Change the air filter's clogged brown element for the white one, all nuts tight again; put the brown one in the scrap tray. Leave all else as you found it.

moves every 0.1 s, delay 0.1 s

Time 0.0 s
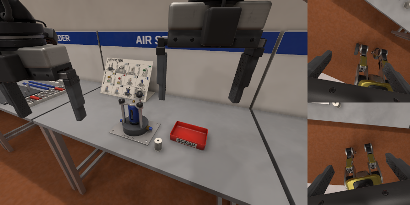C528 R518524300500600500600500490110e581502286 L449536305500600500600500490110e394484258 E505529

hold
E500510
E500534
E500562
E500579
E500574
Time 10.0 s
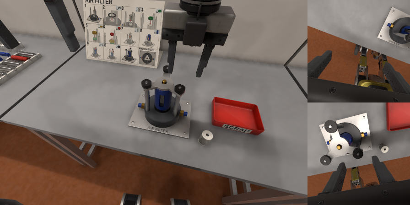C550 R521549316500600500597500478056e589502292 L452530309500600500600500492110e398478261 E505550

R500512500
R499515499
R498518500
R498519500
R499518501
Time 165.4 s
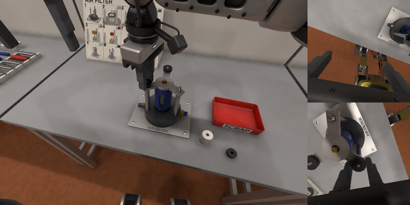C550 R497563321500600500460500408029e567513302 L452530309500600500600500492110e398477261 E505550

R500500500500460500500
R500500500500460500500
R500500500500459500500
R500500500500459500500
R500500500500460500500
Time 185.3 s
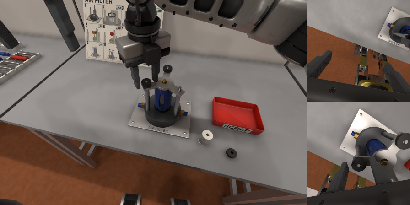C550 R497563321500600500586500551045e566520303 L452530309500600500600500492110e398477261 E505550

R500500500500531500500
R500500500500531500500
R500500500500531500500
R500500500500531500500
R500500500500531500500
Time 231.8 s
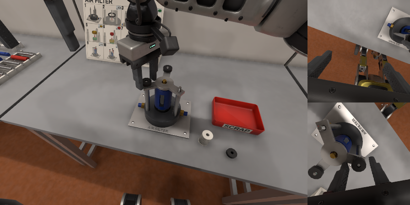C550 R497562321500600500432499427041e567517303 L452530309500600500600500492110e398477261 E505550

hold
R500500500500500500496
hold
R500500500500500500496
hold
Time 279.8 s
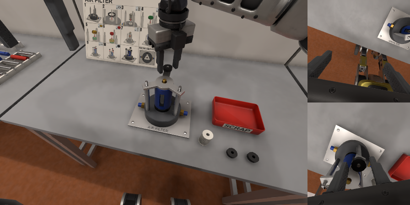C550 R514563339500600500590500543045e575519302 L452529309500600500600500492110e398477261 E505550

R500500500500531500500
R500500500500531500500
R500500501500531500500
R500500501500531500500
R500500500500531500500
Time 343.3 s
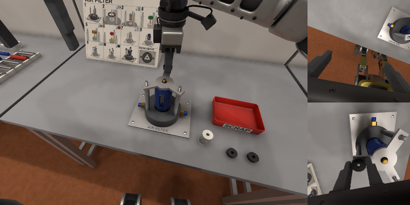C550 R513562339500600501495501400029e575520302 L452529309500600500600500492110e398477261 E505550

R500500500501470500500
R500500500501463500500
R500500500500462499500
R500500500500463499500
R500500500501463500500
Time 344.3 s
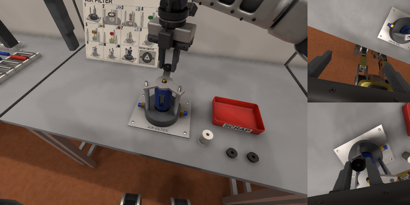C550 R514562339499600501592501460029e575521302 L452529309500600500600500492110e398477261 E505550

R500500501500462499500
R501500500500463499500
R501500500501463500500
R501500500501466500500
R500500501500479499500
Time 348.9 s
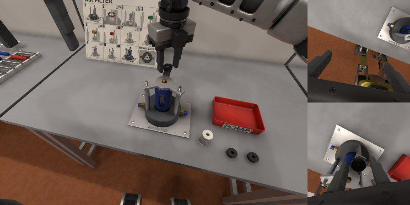C550 R514562339499600501589500546045e575522302 L452529309500600500600500492110e398477261 E505550

R500500500500515500500
R500500500500526500500
R500500500500531500500
R500500501500531501500
R500500501500531501500
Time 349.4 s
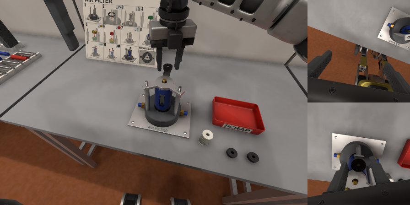C550 R514562339500600501600500509045e575521302 L452529309500600500600500492110e398477261 E505550

R500500500500531500500
R500500500500531500500
R499500500500531501500
R500500500500531501500
R500500500499531500500
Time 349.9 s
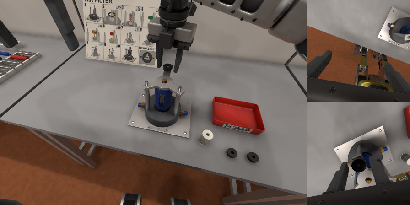C550 R514562339499600501591501458045e575521302 L452529309500600500600500492110e398477261 E505550

R500500500499531500500
R500500500500531500500
R500500500500531501500
R500500500500531501500
R500500500500531500500
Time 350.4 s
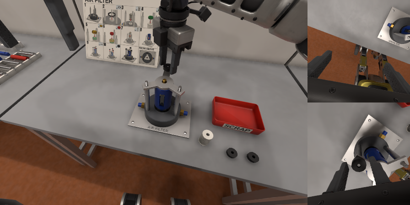C550 R514562339499600501548502412045e575521302 L452529309500600500600500492110e398477261 E505550

R500500500500531500500
R500500500500531500500
R500500500500531501500
R500500500500531501500
R500500500500531500500
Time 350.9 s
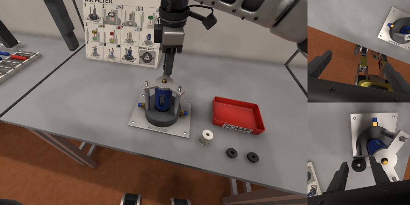C550 R514562339499600502492502400045e575520302 L452529309500600500600500492110e398477261 E505550

R500500500500531500500
R499500500500531500500
R500500500500531501500
R500500500500531501500
R500500500499531500500
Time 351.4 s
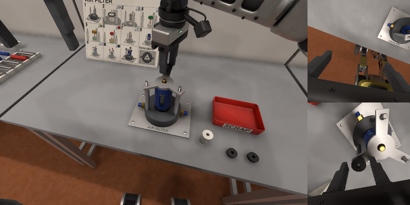C550 R514562339499600502443501418045e575520302 L452529309500600500600500492110e398477261 E505550

R500500499499531500500
R500500500500527500500
R500500500501516500500
R500500500
hold
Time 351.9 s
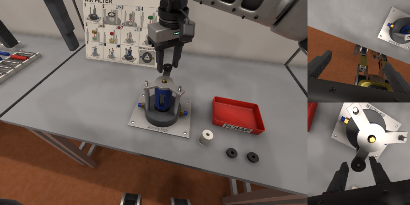C550 R513562339500600502411501455045e575519302 L452529309500600500600500492110e398477261 E505550

hold
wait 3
R500500501499500500496
hold
R500500500500500500496
hold
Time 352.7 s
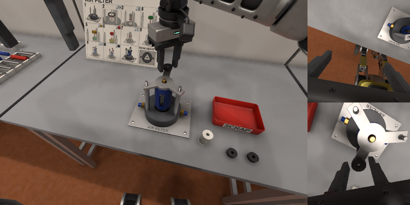C550 R514562339500600501411500454041e575519302 L452529309500600500600500492110e398477261 E505550

R500500500500500500496
hold
R500500500500500500496
hold
R500500500500500500496
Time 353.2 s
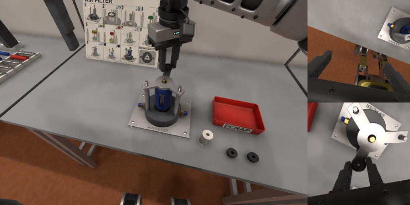C550 R514562339500600501411500454030e575519302 L452529309500600500600500492110e398477261 E505550

hold
R500500500500500500496
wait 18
R500500500500495500500
R500500500500480500500
R500500500500467500500
R500500500500461500500
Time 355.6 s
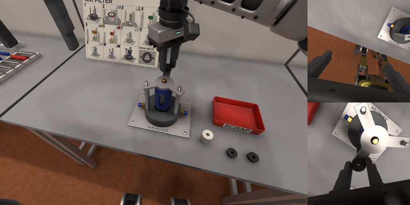C550 R514562339499600501422500438029e575520302 L452529309500600500600500492110e398477261 E505550

R500500500501460500500
R500500500501460499500
R500500500500460499500
R500500499500460499500
R500500499501459500500
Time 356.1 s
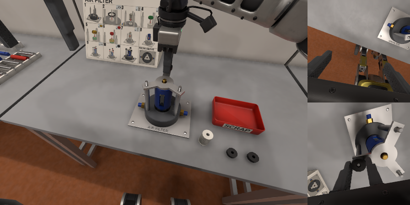C550 R514562339499600501477501403029e575520302 L452529309500600500600500492110e398477261 E505550

R500500500500459500500
R500500500500460499500
R500500500501460499500
R500500500500460500500
R500500500500460500500
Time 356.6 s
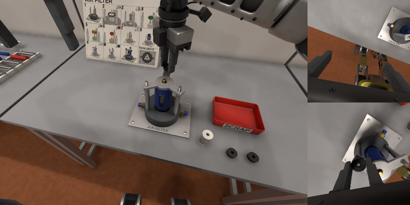C550 R514562339499600501556501417029e575521302 L452529309500600500600500492110e398477261 E505550

R500500500501460500500
R500500500501460499500
R500500500500460499500
R500500500500459500500
R500500500500459500500
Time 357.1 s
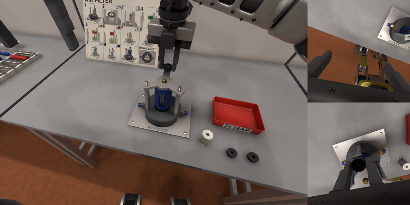C550 R514562339499600501597501477029e575521302 L452529309500600500600500492110e398477261 E505550

R500500500500460499500
R500500500500460499500
R500500500500465500500
R500500500500480500500
hold
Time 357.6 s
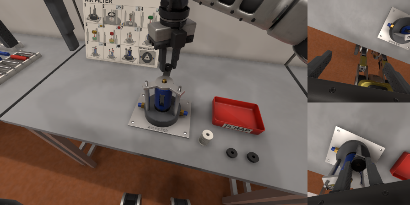C550 R514562339499600500590501544029e575522302 L452529309500600500600500492110e398477261 E505550

hold
hold
hold
R500499500
hold
R500498500
hold
R500500500
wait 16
R500500500500500500516
hold
hold
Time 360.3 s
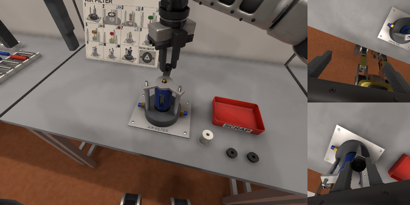C550 R514562339499600500589501545038e575522302 L452529309500600500600500492110e398477261 E505550

hold
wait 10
R500500500500504500500
R500500500500515500500
R500500500500526500500
R500500500500531500500
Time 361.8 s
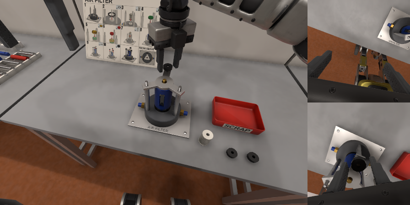C550 R514562339499600500591501541045e575522302 L452529309500600500600500492110e398477261 E505550

R500500500500531501500
R500500501500531501500
R500500501500531501500
R499500500500531500500
R500500500500531500500
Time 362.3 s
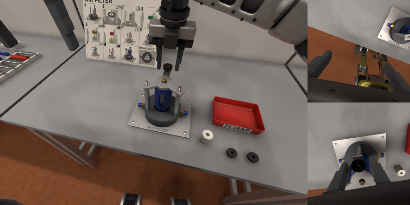C550 R514562339498600501598502480045e575522302 L452529309500600500600500492110e398477261 E505550

R500500500499531500500
R500500500499531501500
R499500500500531501500
R500500500500531500500
R500500500500531500500
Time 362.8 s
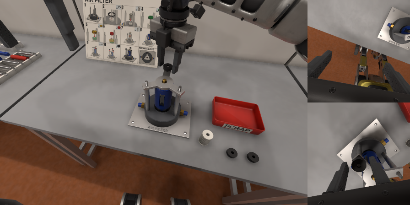C550 R514562339498600501571502429045e575521302 L452529309500600500600500492110e398477261 E505550

R500500500500531500500
R500500500500531500500
R500500500500531501500
R500500499500531501500
R500500500500531500500
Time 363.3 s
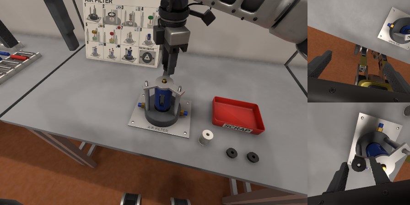C550 R514562339499600502526502403045e575521302 L452529309500600500600500492110e398477261 E505550

R500500500500531500500
R500500500500531500500
R500500500500531501500
R500500500500531501500
R500500500500531500500
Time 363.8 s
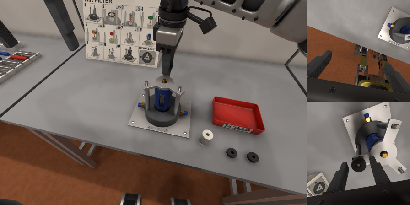C550 R514562339499600502463502407045e575520302 L452529309500600500600500492110e398477261 E505550

R500500500499531500500
R500500500499531501500
R500500500500531501500
R500500500500527500500
R500500500500516500500
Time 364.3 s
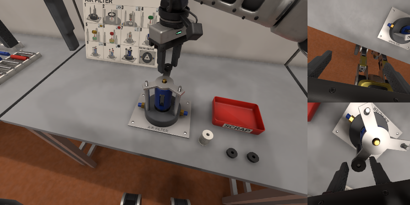C550 R514562339499600502421501438045e575520302 L452529309500600500600500492110e398477261 E505550

hold
R501500500
hold
hold
hold
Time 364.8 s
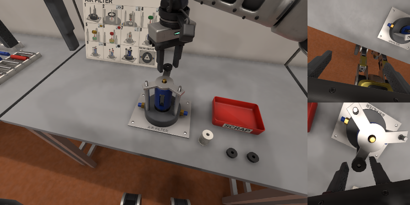C550 R514562339499600502411500455045e575520302 L452529309500600500600500492110e398477261 E505550

hold
R500500501500500500496
hold
R500500500500500500496
hold
R500500500500500500496
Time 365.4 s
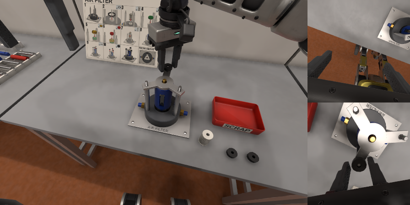C550 R514562339499600502411500455037e575520302 L452529309500600500600500492110e398477261 E505550

hold
R500500500500500500496
hold
R500500500500500500496
hold
R500500500500500499496
hold
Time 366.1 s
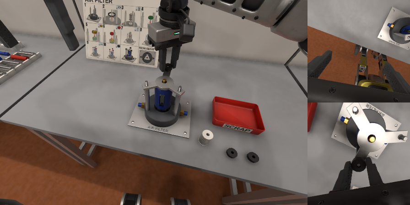C550 R514562339499600502411500455029e575520302 L452529309500600500600500492110e398477261 E505550

R501500500500500500500
hold
hold
hold
R500500500
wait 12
R500500500500495500500
R500500500500480500500
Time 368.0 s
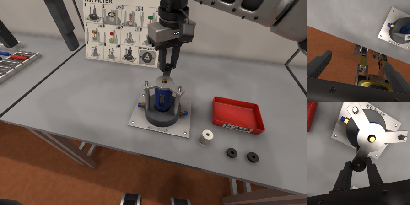C550 R514562339500600502411501455029e575520302 L452529309500600500600500492110e398477261 E505550

R500500500500467500500
R500500500500461499500
R500500500501460499500
R500500500501460500500
R500500500501460500500
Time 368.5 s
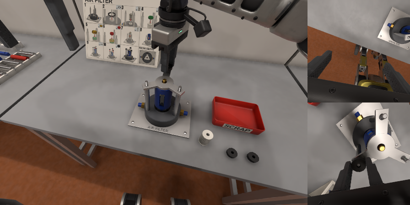C550 R514562339499600502449501414029e575520302 L452529309500600500600500492110e398477261 E505550

R500500500500459499500
R500500500500459499500
R500500500501460499500
R500500500501460500500
R500500500501460500500
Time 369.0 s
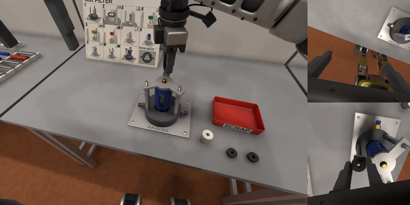C550 R514562339499600501521502402029e575521302 L452529309500600500600500492110e398477261 E505550

R500499500500460500500
R500499500500460499500
R500499500501460499500
R500499500501460500500
R500499500500460500500
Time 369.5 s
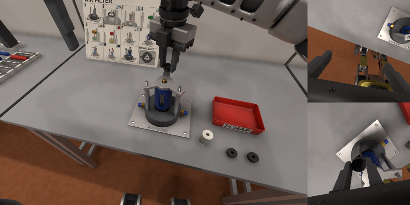C550 R514562339499600501582501443029e575521302 L452529309500600500600500492110e398477261 E505550

R500499500500460500500
R500499500500459500500
R500499500501459499500
R501500500501460499500
R501501500500465499500
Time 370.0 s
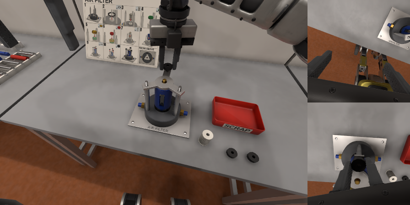C550 R514562339499600500599501514029e575522302 L452529309500600500600500492110e398477261 E505550

R500501500500480500500
R500500500
R500500500500499500500
hold
R500500500
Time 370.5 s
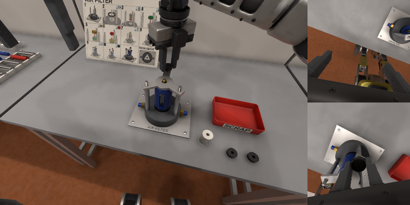C550 R514562339499600500589501545029e575522302 L452529309500600500600500492110e398477261 E505550

hold
R500499500
hold
R500499500
R500499500
hold
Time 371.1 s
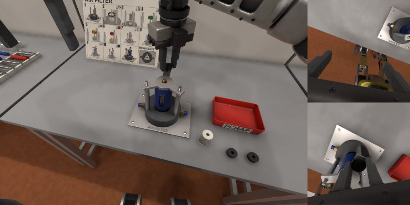C550 R514562339499600500589500545029e575522302 L452529309500600500600500492110e398477261 E505550

R500499500
hold
R499499500
R499499500
R500499500
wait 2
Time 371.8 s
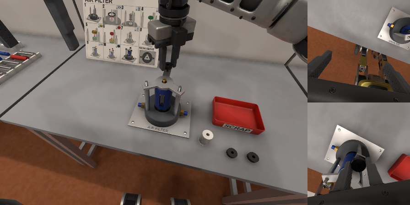C550 R514561339499600500589500545029e574521302 L452529309500600500600500492110e398477261 E505550

R500499500
hold
hold
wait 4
R500497500500500500490
R500492500
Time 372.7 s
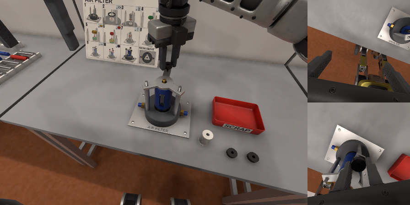C550 R514561339499600500589500545029e574521302 L452529309500600500600500492110e398477261 E505550

R500487501e498488499
R500483500e499482498
R505480497
R511480492500501500500e512482493
R521489485500504500500e524484489
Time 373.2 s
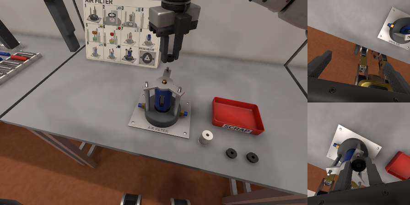C550 R515553338499600500589500545029e575516301 L452530309500600500600500492110e398478261 E505550

R528497478500507500500
R534502473499509500500
R537502471499509500500
R539504471499509500500
R540506471499509500500
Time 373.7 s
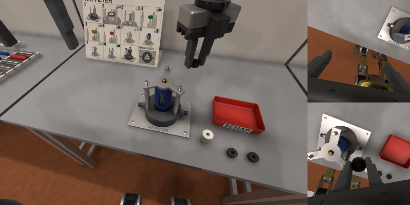C550 R530551327499600501594500534029e593511294 L452529309500600500600500492110e398477261 E505550

R540508471499510500500
R539509471499510500500e538506469
R539512471499509500500
R539514472500509499500
R538516474500509499500
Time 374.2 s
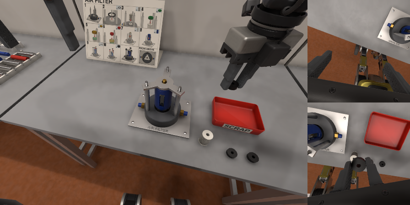C550 R553557309499600500599501516029e614516278 L452529309500600500600500492110e398477261 E505550

R537517475499509500500
R537518473499509500500
R537518472500510499500
R535518473500510499500
R533519474499509500500
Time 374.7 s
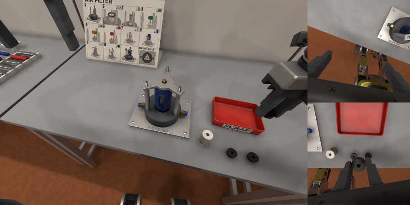C550 R573566295500600501600500498029e629523254 L452529309500600500600500492110e398477261 E505550

R533521474499509500500
R531524474500509500500
R527529478500509500500
R521533483500509499500
R514536488
